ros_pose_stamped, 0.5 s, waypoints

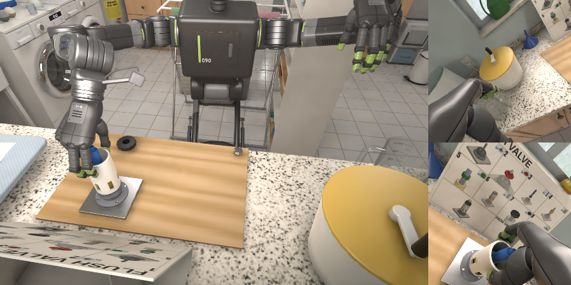R 645 -252 144, -2 -2 -100, 98 -17 -1, 50, tips 14 15 124, 24 79 125, 6 80 125, -10 42 56, -22 42 51. L 430 319 306, 0 0 -100, -100 0 0, 96, tips 15 12 123, 21 -106 124, 4 -106 125, -13 -107 122, -28 -104 102. Camera 1012 11 555, -73 -1 -68, -3 100 1
right_pose: {position: {x: 0.6454, y: -0.2516, z: 0.1445}, orientation: {x: 0.766, y: 0.643, z: -0.013, w: 0.002}}
right_gripper: {position: 0.0496}
right_thumb: {thumb_x: 0.0145, thumb_y: 0.0149, thumb_z: 0.1245}
right_index: {index_x: 0.0235, index_y: 0.0790, index_z: 0.1252}
right_middle: {middle_x: 0.0059, middle_y: 0.0800, middle_z: 0.1253}
right_ring: {ring_x: -0.0103, ring_y: 0.0418, ring_z: 0.0561}
right_little: {little_x: -0.0218, little_y: 0.0420, little_z: 0.0507}
left_pose: {position: {x: 0.4303, y: 0.3191, z: 0.3059}, orientation: {x: 0.707, y: -0.707, z: -0.001, w: 0.001}}
left_gripper: {position: 0.0960}
left_thumb: {thumb_x: 0.0150, thumb_y: 0.0120, thumb_z: 0.1231}
left_index: {index_x: 0.0211, index_y: -0.1057, index_z: 0.1242}
left_middle: {middle_x: 0.0040, middle_y: -0.1062, middle_z: 0.1253}
left_ring: {ring_x: -0.0126, ring_y: -0.1069, ring_z: 0.1215}
left_little: {little_x: -0.0282, little_y: -0.1044, little_z: 0.1022}

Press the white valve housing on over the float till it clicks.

right_pose: {position: {x: 0.6454, y: -0.2515, z: 0.1308}, orientation: {x: 0.766, y: 0.643, z: -0.013, w: 0.002}}
right_gripper: {position: 0.0346}
right_thumb: {thumb_x: 0.0171, thumb_y: 0.0509, thumb_z: 0.1145}
right_index: {index_x: 0.0217, index_y: 0.0599, index_z: 0.1215}
right_middle: {middle_x: 0.0054, middle_y: 0.0607, middle_z: 0.1203}
right_ring: {ring_x: -0.0105, ring_y: 0.0421, ring_z: 0.0560}
right_little: {little_x: -0.0212, little_y: 0.0412, little_z: 0.0511}
left_pose: {position: {x: 0.4300, y: 0.3194, z: 0.3059}, orientation: {x: 0.707, y: -0.707, z: -0.001, w: 0.000}}
